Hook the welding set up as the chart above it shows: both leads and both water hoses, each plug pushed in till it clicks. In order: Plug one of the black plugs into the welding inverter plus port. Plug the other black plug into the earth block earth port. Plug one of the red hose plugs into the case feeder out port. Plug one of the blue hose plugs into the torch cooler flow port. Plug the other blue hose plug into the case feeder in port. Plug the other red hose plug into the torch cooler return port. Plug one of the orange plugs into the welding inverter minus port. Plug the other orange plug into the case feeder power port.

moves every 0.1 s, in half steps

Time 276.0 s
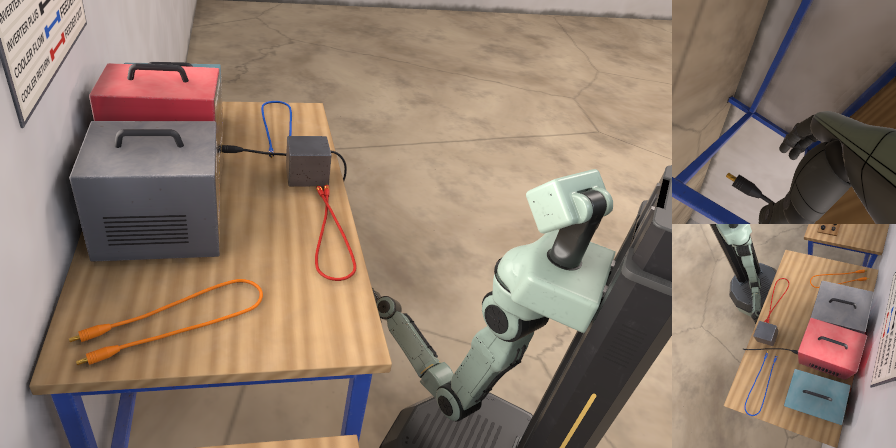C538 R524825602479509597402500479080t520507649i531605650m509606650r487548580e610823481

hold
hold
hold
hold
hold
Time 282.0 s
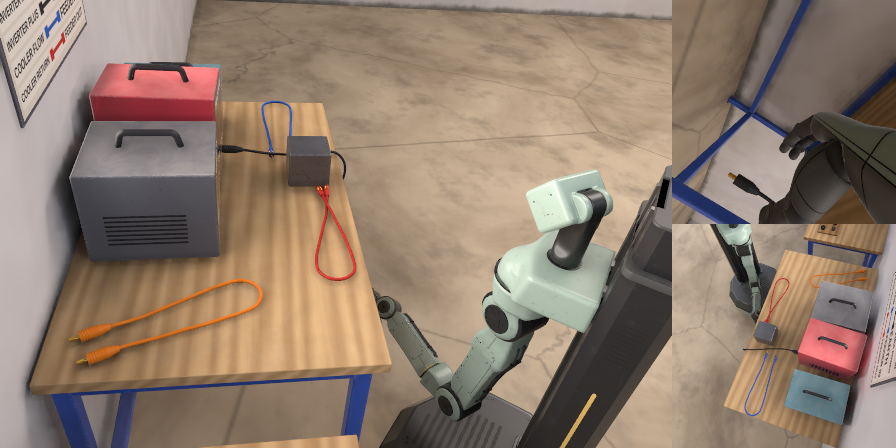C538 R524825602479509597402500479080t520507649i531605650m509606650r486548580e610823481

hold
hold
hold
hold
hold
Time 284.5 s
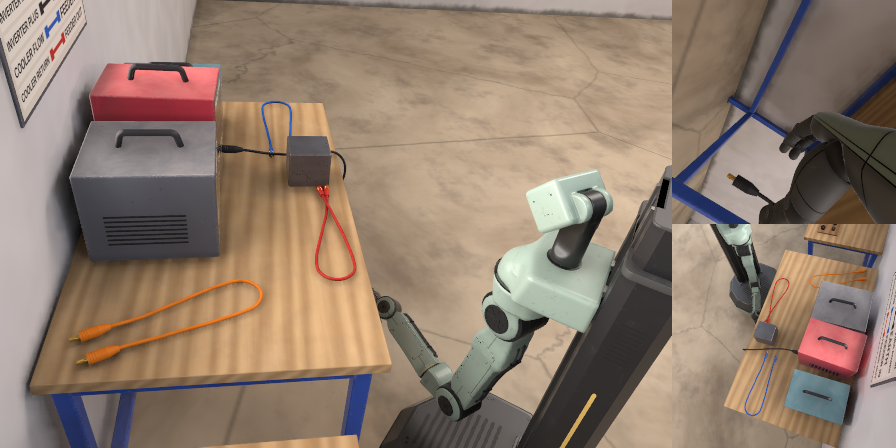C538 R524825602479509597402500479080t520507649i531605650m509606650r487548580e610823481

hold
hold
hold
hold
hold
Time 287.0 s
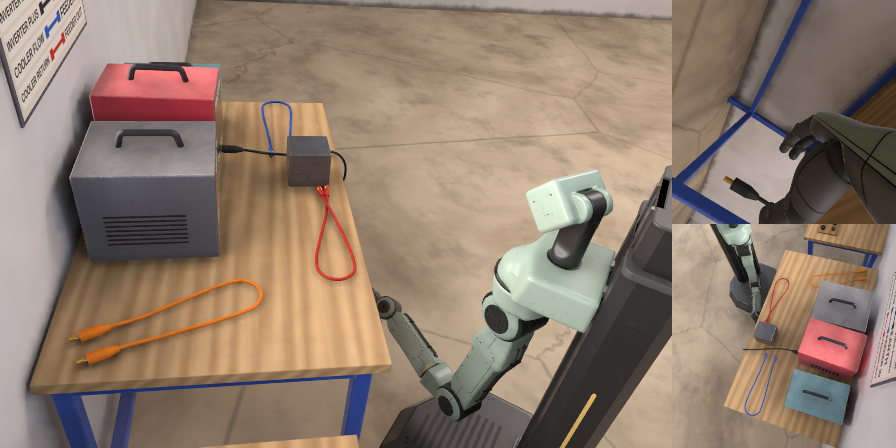C538 R524825602479509597402500479080t520507649i531605650m509606650r487548580e610823481

hold
hold
hold
hold
hold
hold
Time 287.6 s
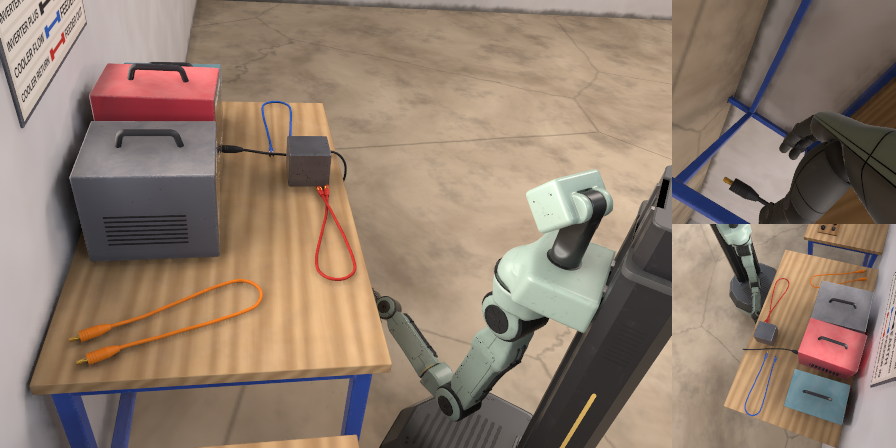C538 R524825602479509597402500479080t520507649i531605650m509606650r487548580e610823481

hold
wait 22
R500502500
R500512500e500514500
R500528500e500532500
R500536500e500540500
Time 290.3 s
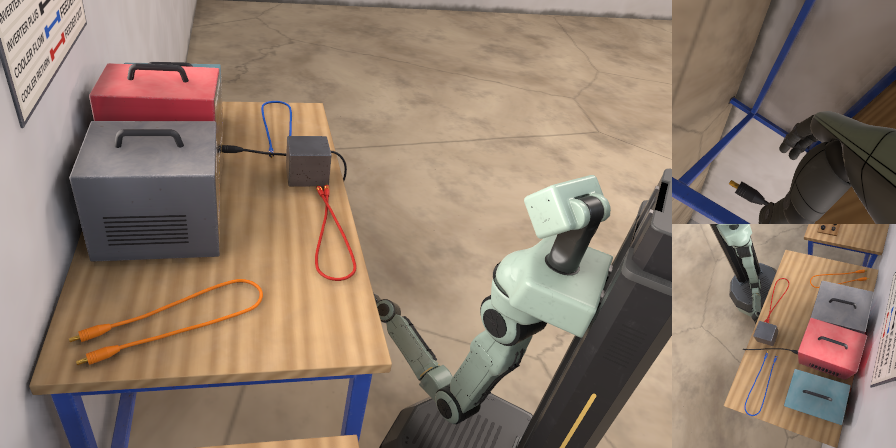C538 R524829602479509597402500479080t520507649i531605650m509606650r486548580e610827481

R500534500e500538500
R500524500e500528500
R500510500
hold
hold
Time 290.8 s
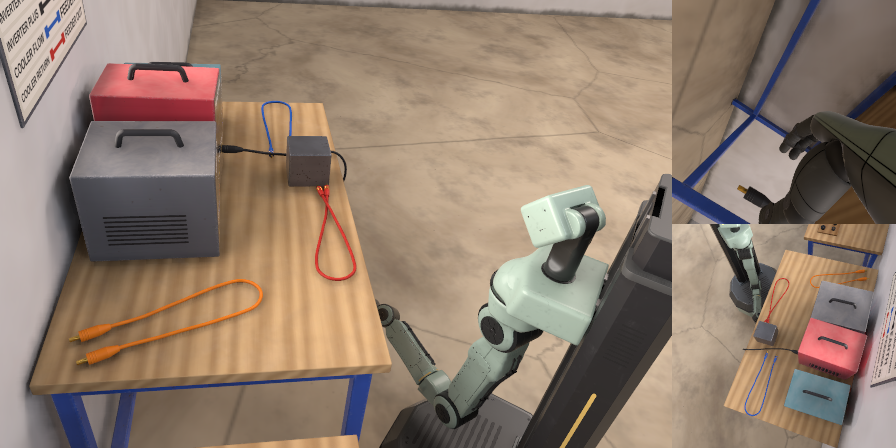C538 R524833602479509597402500479080t520507649i531605650m509606650r486548580e610833481

hold
hold
R495498512i500499500
R491496526503502500500t500506500i500496500m500497500r500500499
R489494539504504502500t500501500i500498500m500499500r500500499
R486494549501506502500t500503500i500496500m500496500r501500500
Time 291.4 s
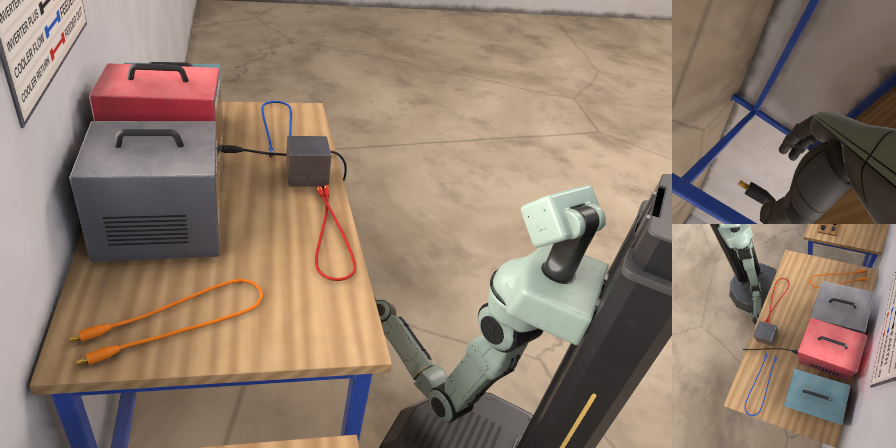C538 R522833607481507598402500481074t520510649i531603650m509604650r487548579e608832485

R483494554503506500500t500502500i500498500m500498500r500500501
R483496557504504502500t500514499i500493500m499493499r500500498
R485500556503504503500t500501500i500497500m500498500r499500500
R489500554t500501500i500495500m500496500
R492502549500502500500t500501500i500495500m500496500r500500501
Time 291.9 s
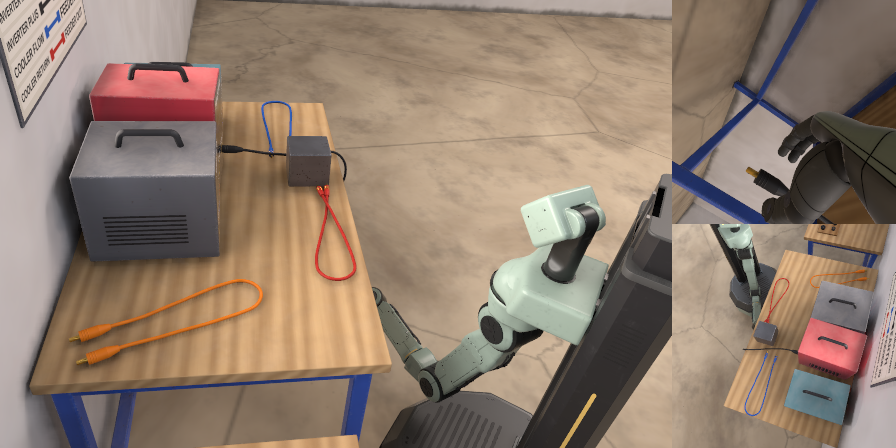C538 R518832623485505599401498485064t520514649i531597650m508599650r486548579e600828498

R495504544m500495500
R497504534t500504500i500496500m500495500
R497502524t500504500i500497500m500496500
Rt500508500i500496500r500500499
R500502503t501521497i499490499m500491498r500500497
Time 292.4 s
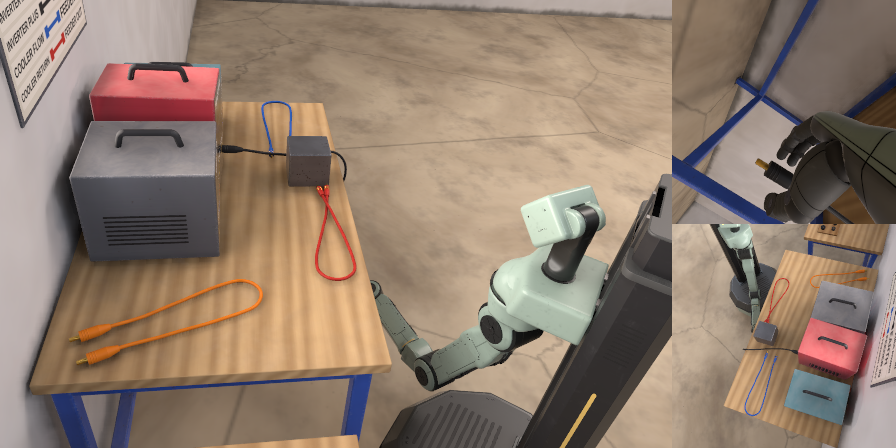C538 R517832631485505599401499486048t520523649i530589650m508592649r487548579e597825505

Rt499500500i500501500m500499500r500500501
Ri500503500m500501501
Rr500500502
Rt500501500i500498500m500499500
R499498498t501506500i500496500m500495500
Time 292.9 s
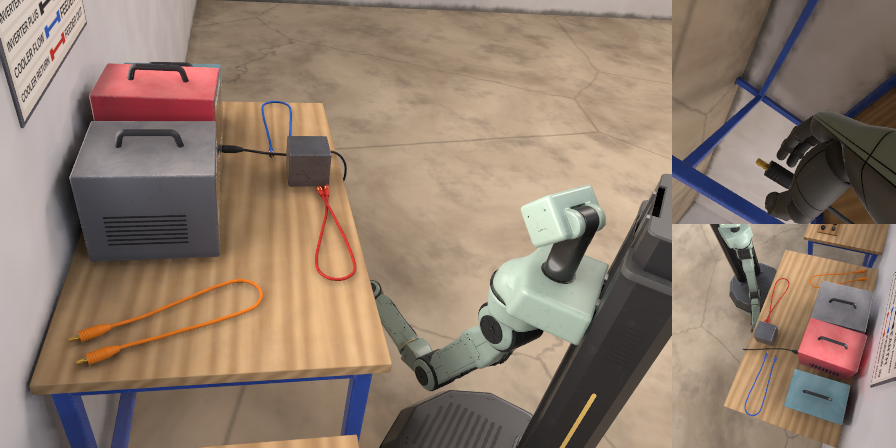C538 R517832632485505599401499486046t519524649i530589650m508590650r487548580e597825505

Ri500495500m500493500
R499498498t500504500i500496500m500495500
Rt500504500i500496500m500495500
Ri500496500m500496500
Rt500503500i500496500
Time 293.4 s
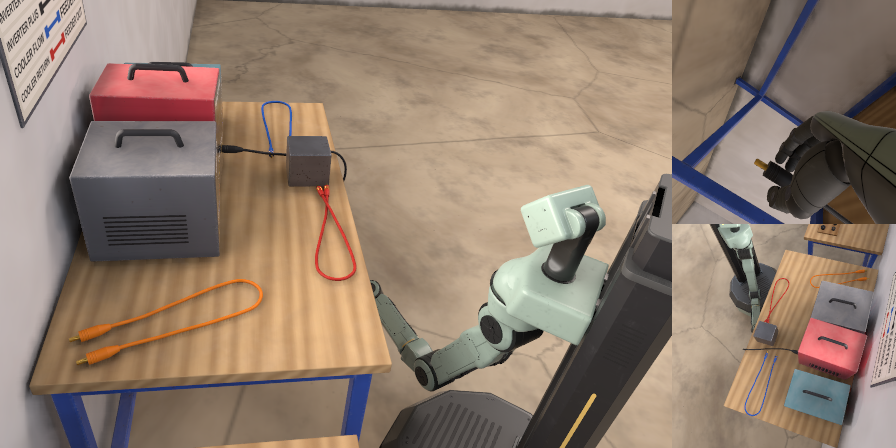C538 R517832631485505599401498486031t520531649i530582650m508581650r487548580e597825505

Rt500503500i500499500
Rt501512497i500495499m500494498r500500497
Rt499500500i500501500m500499500r500500499
Rt500506498i500497499m500497499r500500499
Rt501512497i499494499m500494498r500501497
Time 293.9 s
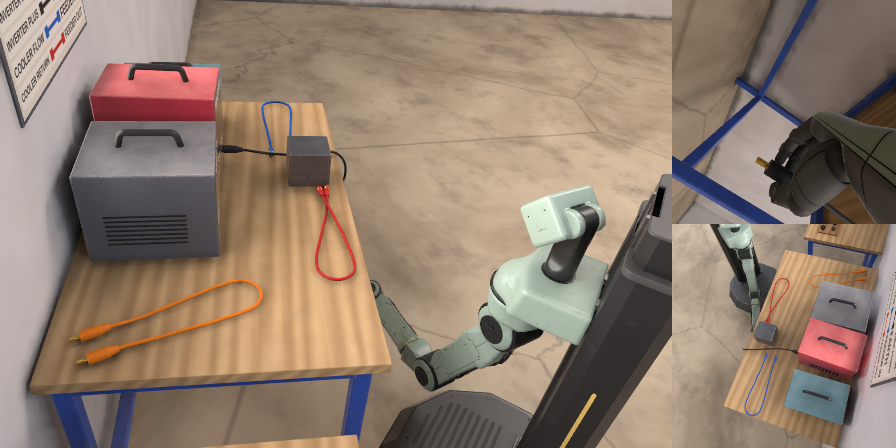C538 R517832631485505599401499486021t520537647i530579649m508577649r487548578e597825505

Rt502523493i499488497m499489496r500500496
Rt502521493i499489497m499489496
Rt502521493i499488497m499488496r500500497
Rr500500497
Rr500501497
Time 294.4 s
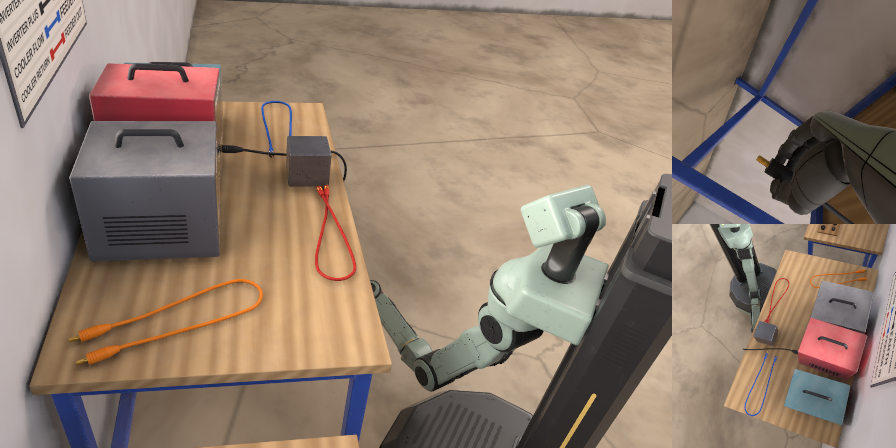C538 R517832631485505599401499486016t520540647i530576649m508575649r487549572e597825505

Rr500501497
hold
Rr500501497
hold
R502498499
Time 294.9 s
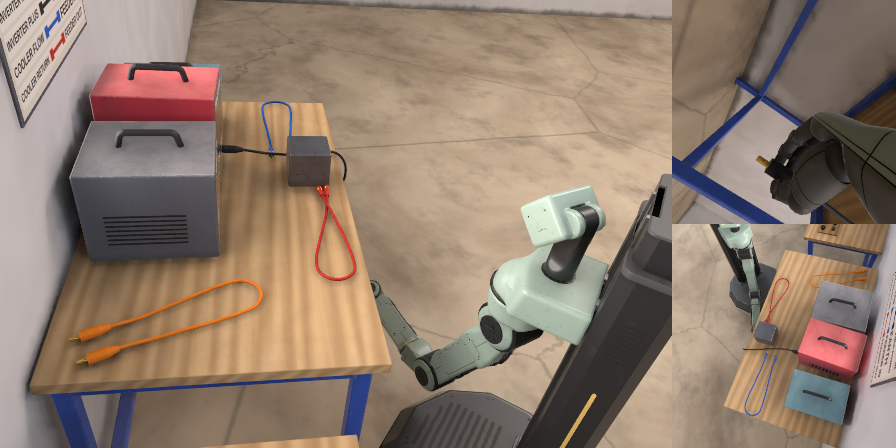C538 R517832631485505599401499485016t520540647i530576649m508575649r486551568e597825505

R505494493494500500500r500501499
R512488487487500500500
R518484482484502500500
R520482480482504500500
R523480480477504501500
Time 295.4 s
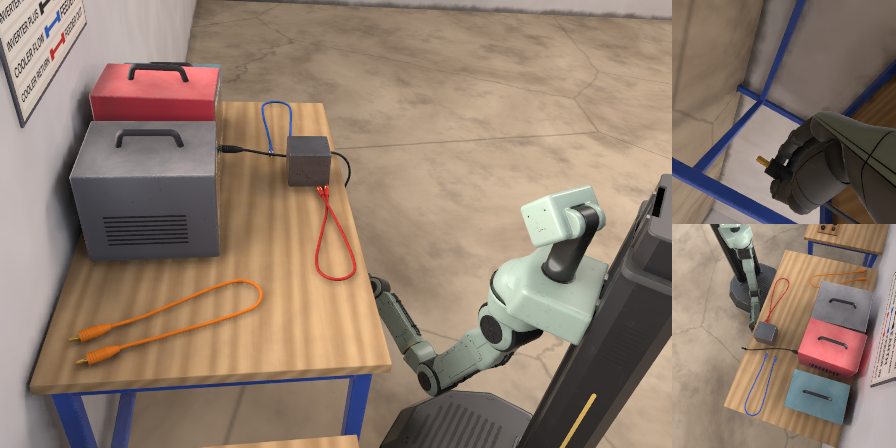C538 R521829627487518597401497487016t520540647i530576649m508575649r486551568e599826502

R527476477474504501500
R529474472473504502500
R529472472473504502500
R529472475472504501500
R529474475472504501500
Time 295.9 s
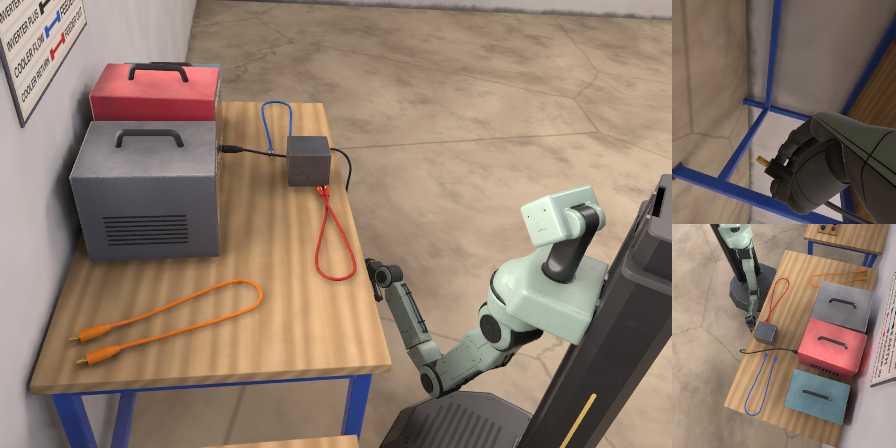C538 R530823619490543590401493492016t520540647i530576649m508575649r486551568e602827500

R530474474472504501500
R527474474470504502500
R526472475470504502500
R527474474472502501500
R527474474472502501500
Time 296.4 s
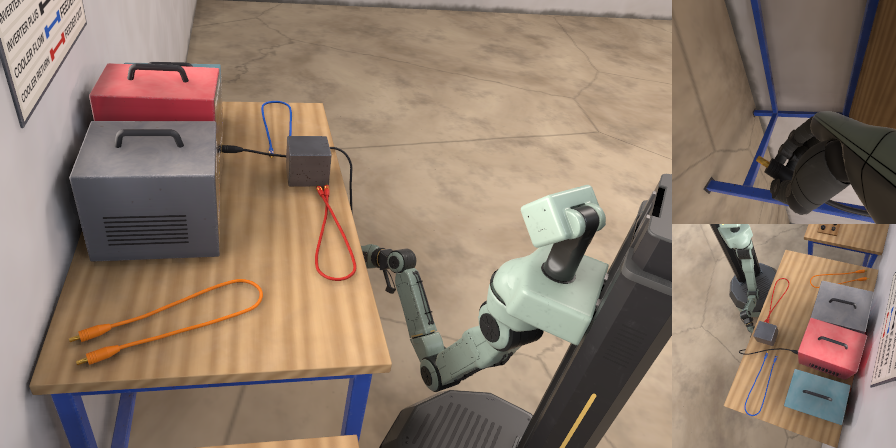C538 R538817611492565575400491498016t520540647i530576649m508575649r486551568e602826505

R526474475472504501500
R527474477472504501500t501521492i498488496m500490496
R527474474470502502500
R526476475472502501500
R523478478474502501500
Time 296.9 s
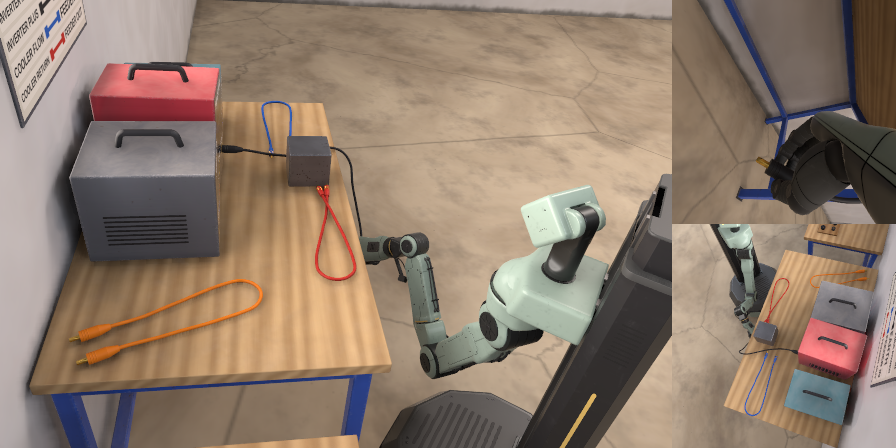C538 R546811603494583556401490504016t519541647i530576649m508575649r486551568e602822513

R520480480477502501500
R515484484482502500500
R509490489487500500500
R503494495
hold
